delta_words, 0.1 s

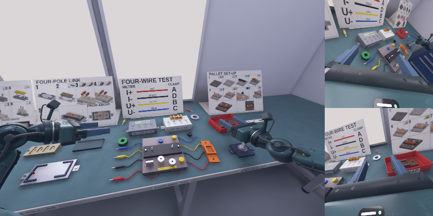R 318 336 442, -29 15 95, 96 2 29, 66. L -242 294 343, 67 40 62, 74 -28 -62, 110. Base. Camera 458, 0 51 86, 100 0 0

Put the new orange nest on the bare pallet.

R left 26 down 9 near 34 tipnear 4 cw 3 L right 0 B500500500
